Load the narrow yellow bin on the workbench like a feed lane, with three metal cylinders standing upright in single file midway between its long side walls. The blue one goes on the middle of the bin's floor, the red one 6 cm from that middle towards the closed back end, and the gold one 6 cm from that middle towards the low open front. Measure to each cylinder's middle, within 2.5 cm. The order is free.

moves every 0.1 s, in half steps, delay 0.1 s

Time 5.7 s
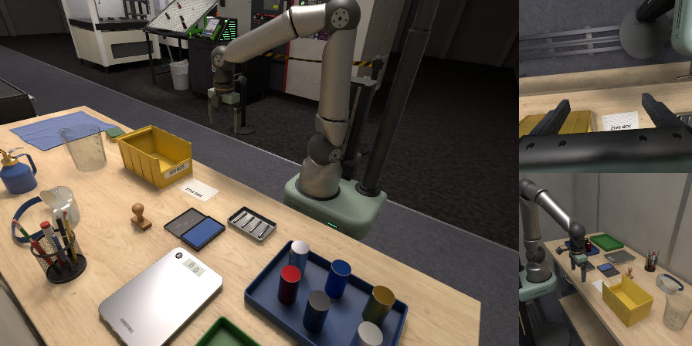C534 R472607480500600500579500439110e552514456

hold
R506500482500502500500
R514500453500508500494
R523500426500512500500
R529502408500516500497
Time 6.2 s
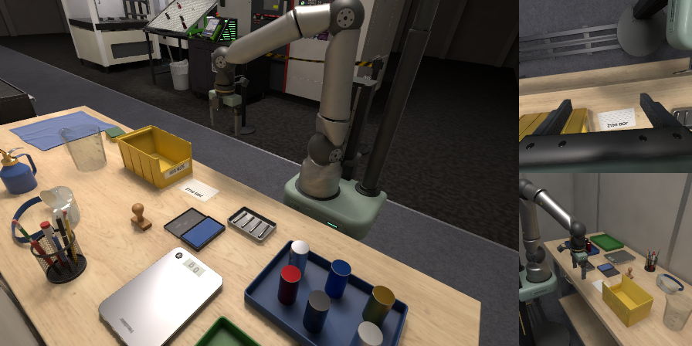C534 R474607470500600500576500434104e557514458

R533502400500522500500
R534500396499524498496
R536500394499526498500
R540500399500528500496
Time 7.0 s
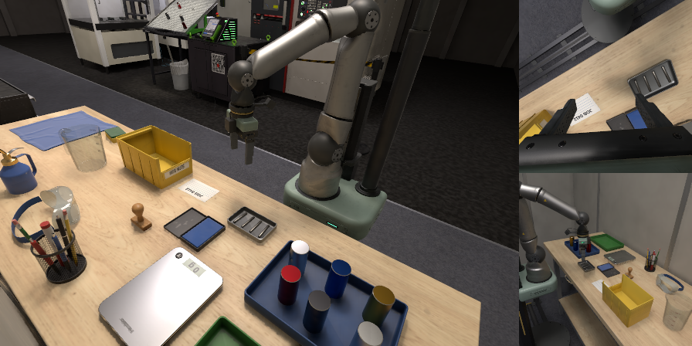C534 R492608425500600501542501409090e567515461

R549496402497536500500
R552498402499536498496
R556498407499536498500
R559498407499536498497
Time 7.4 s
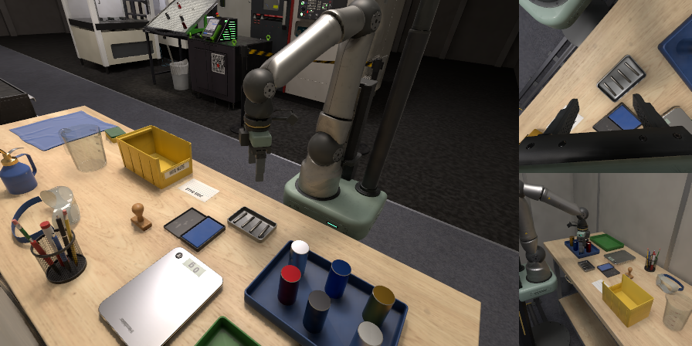C534 R504607404500600501515501401082e566514459

R561498410497536500500
R561500410498536501496
R564502410499536498500
R566502409499534498497
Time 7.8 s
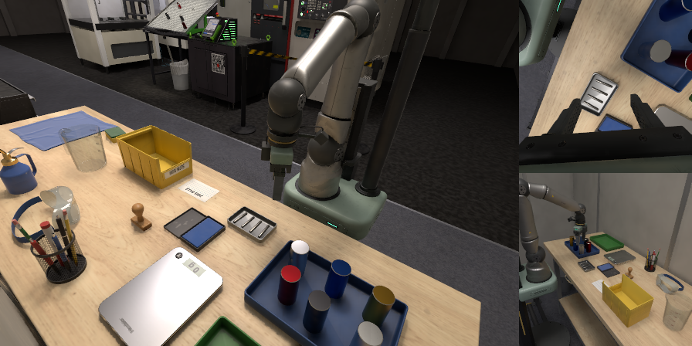C534 R518607383500600500488500401075e563514454

R569498414499534498500
R573496419499532498500
R572498420499530498500
R572498417500530500500
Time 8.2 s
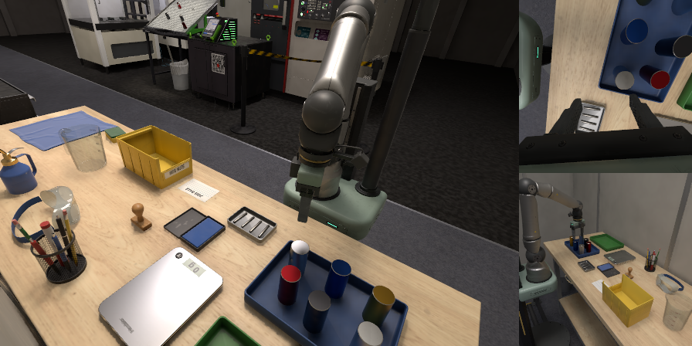C534 R534607365501600500464500407072e557514445

R572498417498528501500
R575500417497526500500
R576504419499524498500
R575510417500520500500
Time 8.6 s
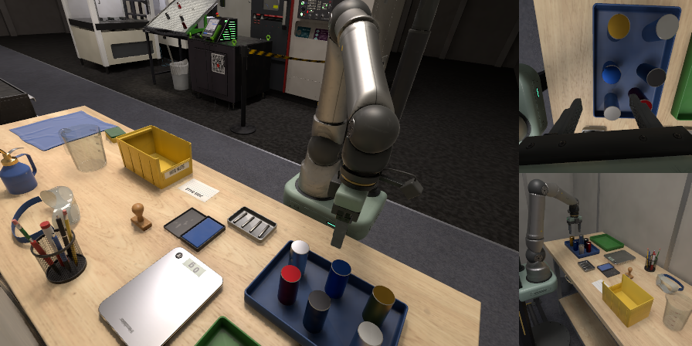C534 R550607346500600500446500416072e551517432

R571522423500514500500
R566534432499508498500
R547542450
R526546472
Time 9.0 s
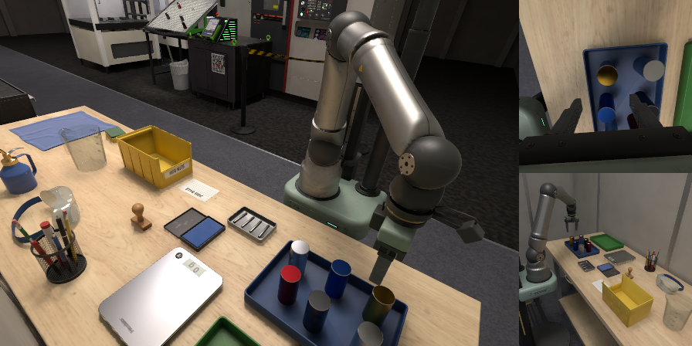C534 R564614331501600500440501420072e548522415

R511536488
hold
hold
hold
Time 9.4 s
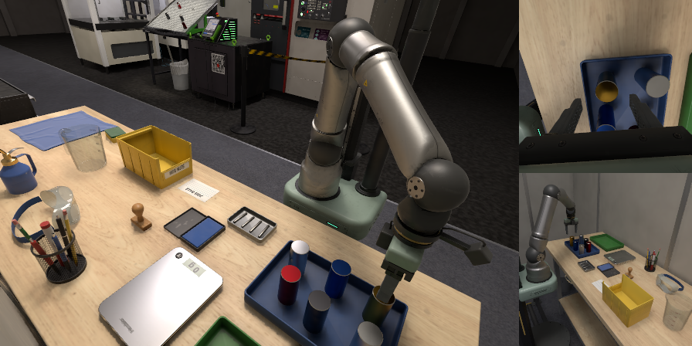C534 R566618330501600500440500420072e548524412

hold
R502528499500500500496
R503554498500500500492
R503560498
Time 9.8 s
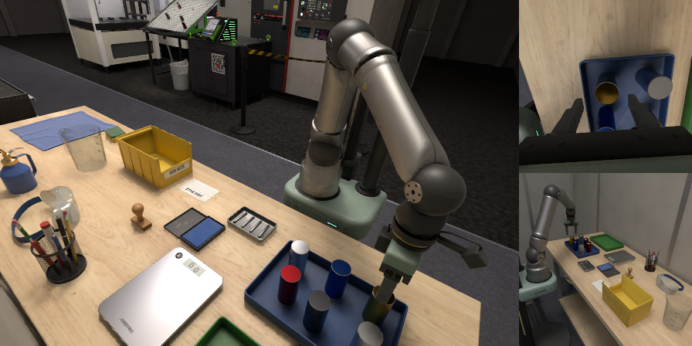C534 R566624330501600500440500420064e547525409

R504554499e490514475
R502544499e491512479
R499532498e496510485
R501516502e498504494
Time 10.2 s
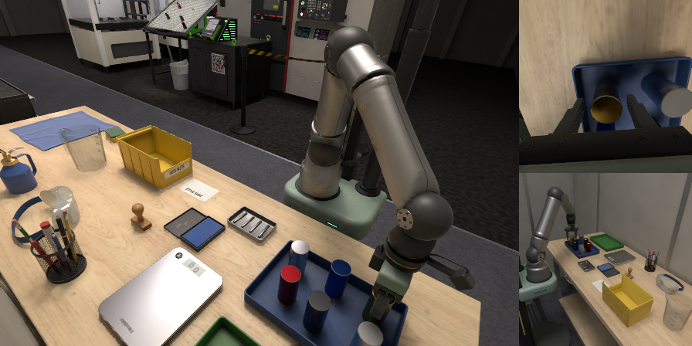C534 R566634329501600500440500420064e546528405

R503504500498500501503
hold
R500500500500500500462
hold
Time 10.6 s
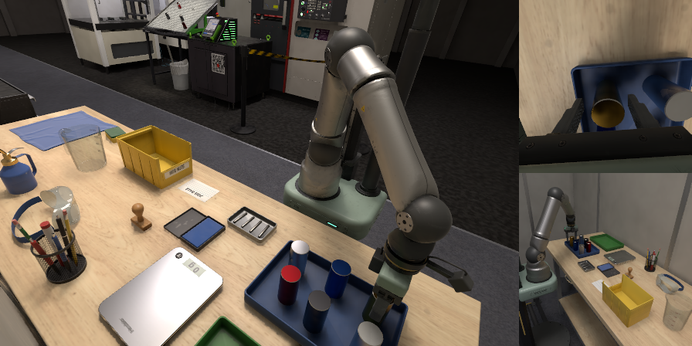C534 R567635329500600499440500420046e546528405

hold
hold
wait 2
R500470500
R500438500
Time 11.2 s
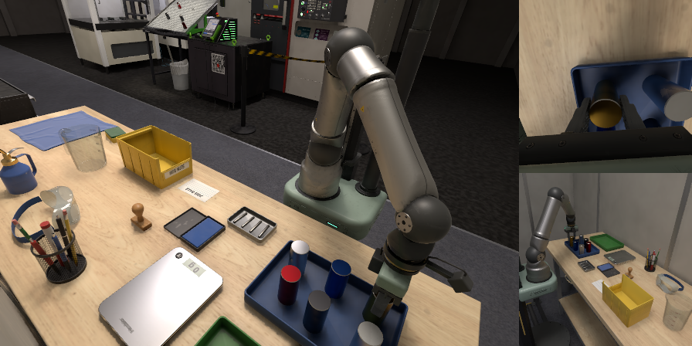C534 R567633329501600500440500420043e546527406

R500410500
R498396501
R492390506
R484394512
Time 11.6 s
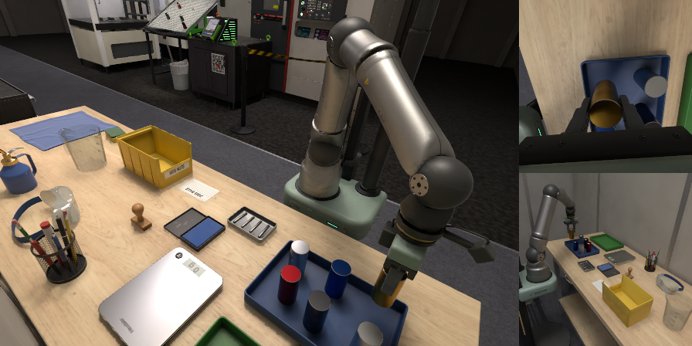C534 R566611330500600499440500420043e549522415

R467412532
R444432552
R430458566
R424480568
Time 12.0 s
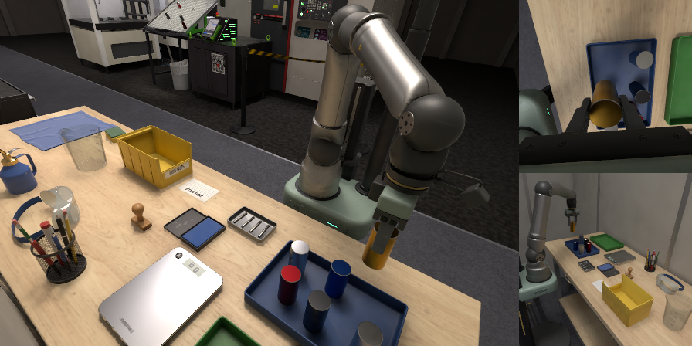C534 R555596340501600499440500420043e551517430

R421492571
R421496571
R420498569
R418498568
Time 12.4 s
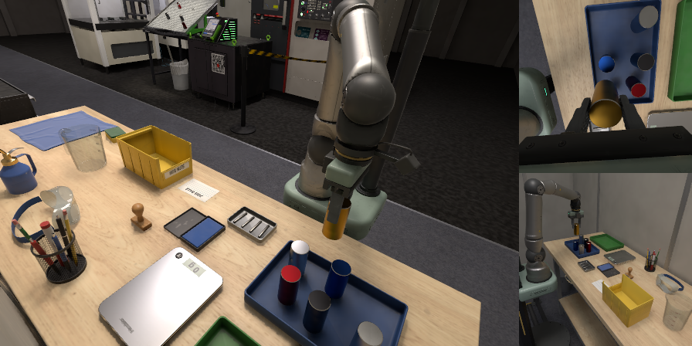C534 R537595356501600499440500420043e556514443

R419498572
R421498574
R419498575
R418498573
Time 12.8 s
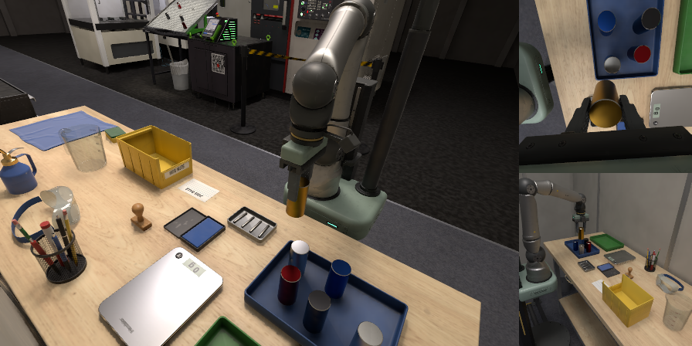C534 R519595372501600499440500420043e560514450

R419498572
R420498569
R418502571
R418504571
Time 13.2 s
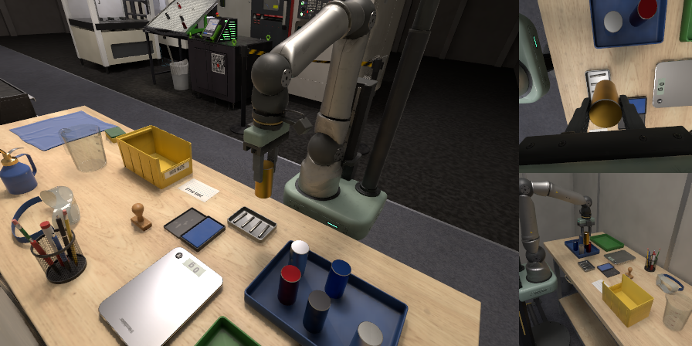C534 R501596388501600499440500420043e560514453

R419502572
R418500573
R416498575
R418496573
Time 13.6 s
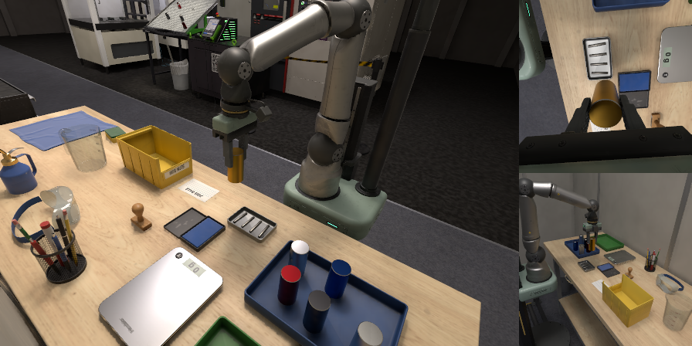C534 R483596404501600499440500420043e556514451

R419496572
R421496571
R421498568
R423498567
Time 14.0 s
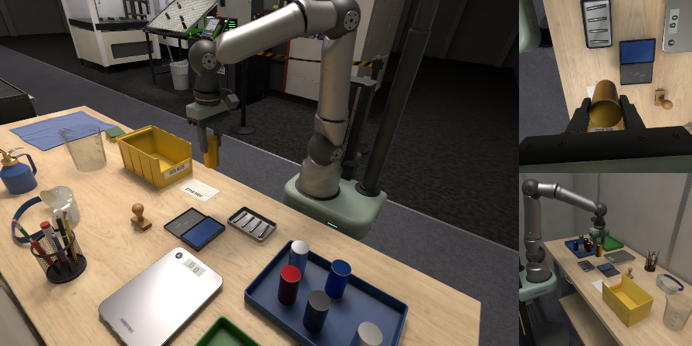C534 R465596420501600499440500420043e547515448

R423496570
R422496572
R421496571
R420498569e432518501
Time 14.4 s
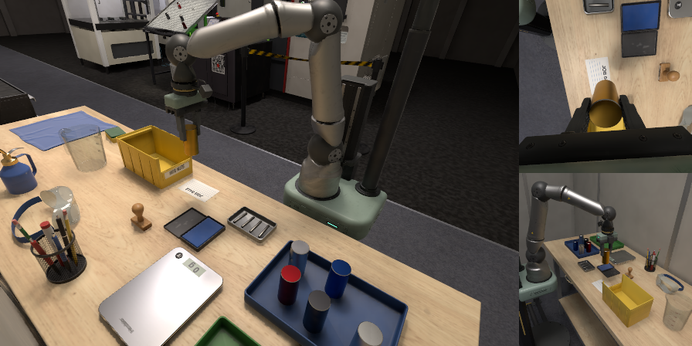C534 R447595436501600499440500420043e534517446

R419500572
R421502574
R423508567
R429516562
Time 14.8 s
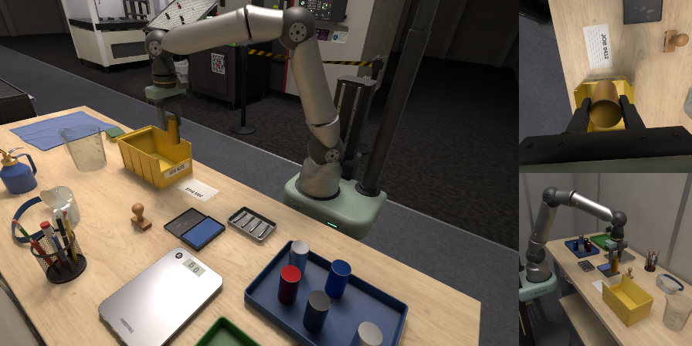C534 R429596451501600499440500420043e518523447

R449526546
R470530529
R487518513
R498504504
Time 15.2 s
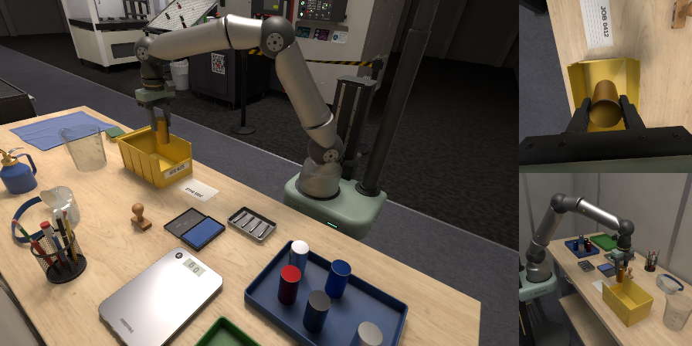C534 R421602459501600499440500420043e509528449

hold
hold
R498530501
R497562502
